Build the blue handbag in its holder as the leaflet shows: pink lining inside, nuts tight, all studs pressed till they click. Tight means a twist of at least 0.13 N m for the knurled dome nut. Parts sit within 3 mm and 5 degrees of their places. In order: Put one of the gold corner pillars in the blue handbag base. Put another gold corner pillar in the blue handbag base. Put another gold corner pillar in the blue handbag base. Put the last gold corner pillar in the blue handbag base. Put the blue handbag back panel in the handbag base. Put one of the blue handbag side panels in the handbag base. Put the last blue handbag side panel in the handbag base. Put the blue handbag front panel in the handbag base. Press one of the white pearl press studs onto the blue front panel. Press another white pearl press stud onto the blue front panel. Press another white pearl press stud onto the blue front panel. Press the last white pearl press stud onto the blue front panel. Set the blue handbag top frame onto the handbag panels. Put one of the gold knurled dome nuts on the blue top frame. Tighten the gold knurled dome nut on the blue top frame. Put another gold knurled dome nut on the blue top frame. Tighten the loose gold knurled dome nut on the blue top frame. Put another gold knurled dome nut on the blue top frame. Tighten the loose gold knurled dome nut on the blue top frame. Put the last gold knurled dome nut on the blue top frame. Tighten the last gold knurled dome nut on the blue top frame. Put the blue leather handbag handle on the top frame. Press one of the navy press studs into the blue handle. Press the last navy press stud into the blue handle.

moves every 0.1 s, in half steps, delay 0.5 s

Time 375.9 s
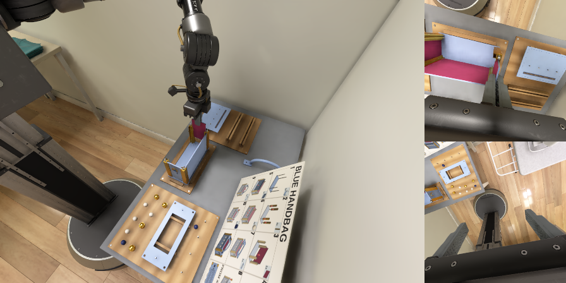C555 R400563248500600500446500416110e361481198 L490653369499600501544499590002e482548418

hold
L500500500
hold
L500500500498500499516
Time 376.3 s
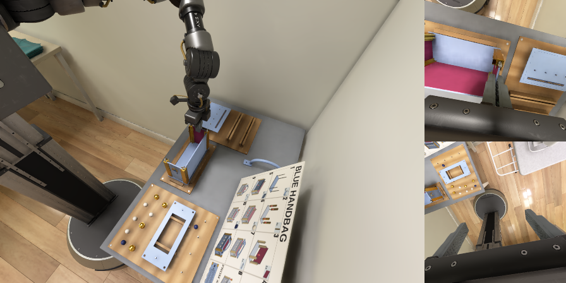C555 R399563248500600500446500416110e361481198 L490660369500600501544500590002e482553416

hold
hold
hold
hold
hold
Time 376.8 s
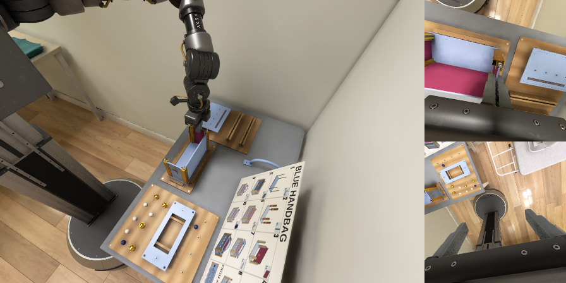C555 R399563248500600500446500416110e361481198 L490661369500600501544500590002e482553416

L500488500
L500468500
L504456509500500500517
L509454527
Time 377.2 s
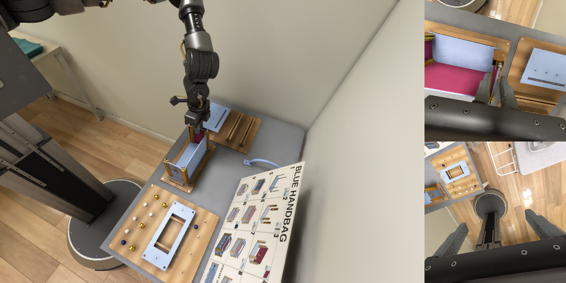C555 R399563248500600500446500416110e361481198 L490661369500600500544500590018e482553417

L522482555502500501522
L535524582
L543560604500498500504
L549570610
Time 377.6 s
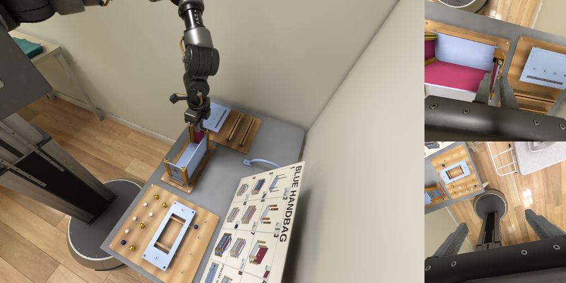C555 R400563248500600500446500416110e361481198 L490655370500600500544500590018e481551419

L547570608498500499506
L545568605
L537556590
L529540566
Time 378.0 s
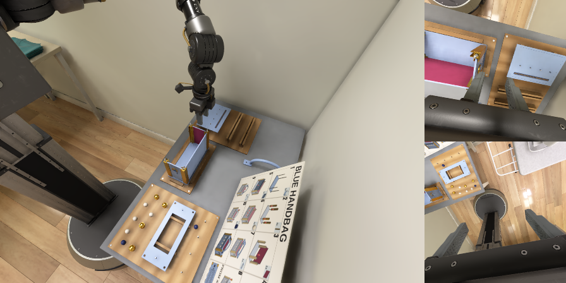C555 R399563248500600500446500416110e361481198 L495656381500600500544500590044e477550425

L518524538
hold
L501502503
hold
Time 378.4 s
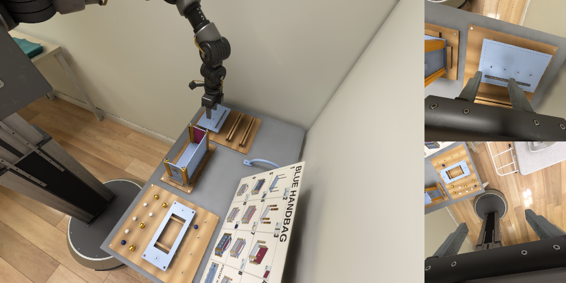C555 R399563248500600500446500416110e361481198 L504670403499600500543501590050e473554430

hold
L500512500
L500524500500500500497
L500534500
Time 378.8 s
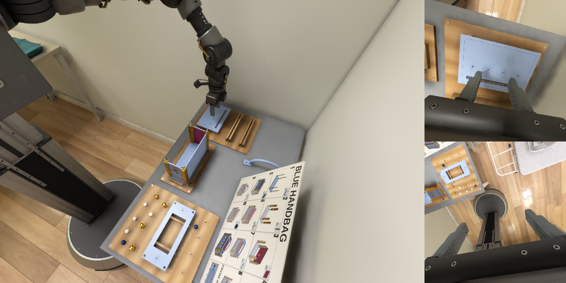C555 R400563248500600500446500416110e361481198 L507675410500600499543501590050e472557430

L502536501
L502534501
L502530501
L500518500
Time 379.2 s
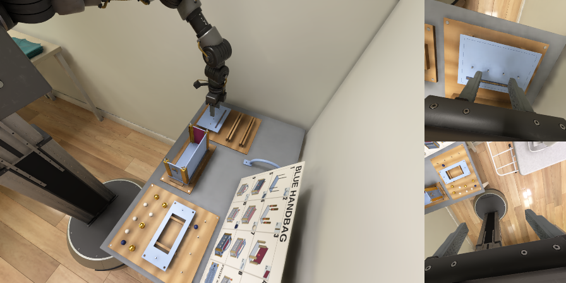C555 R399563248500600500446500416110e361481198 L507676410500600500543500590050e473558430

L500506500500500500497
hold
L498502499500500500497
hold
